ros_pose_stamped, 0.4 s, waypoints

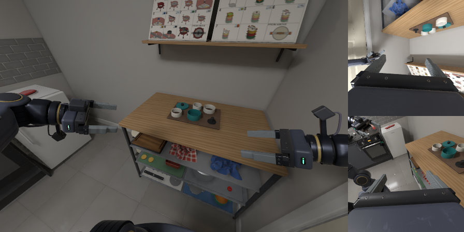R 345 -154 282, 32 85 -43, 90 -41 -14, 110. L 325 300 320, 56 -74 -37, 82 56 11, 110. Base. Camera 55 18 562, 79 18 -59, 23 -97 0
right_pose: {position: {x: 0.3453, y: -0.1537, z: 0.2821}, orientation: {x: -0.729, y: -0.427, z: -0.416, w: 0.336}}
right_gripper: {position: 0.1100}
left_pose: {position: {x: 0.3248, y: 0.3004, z: 0.3200}, orientation: {x: 0.412, y: 0.719, z: -0.222, w: 0.515}}
left_gripper: {position: 0.1100}
base: {forward: 0.0000, left: 0.0000, turn_left: 0.000}

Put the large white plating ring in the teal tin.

right_pose: {position: {x: 0.3452, y: -0.1529, z: 0.2821}, orientation: {x: -0.730, y: -0.427, z: -0.415, w: 0.336}}
left_pose: {position: {x: 0.3248, y: 0.3013, z: 0.3196}, orientation: {x: 0.412, y: 0.718, z: -0.222, w: 0.515}}
base: {forward: 0.0179, left: 0.0317, turn_left: -0.120}
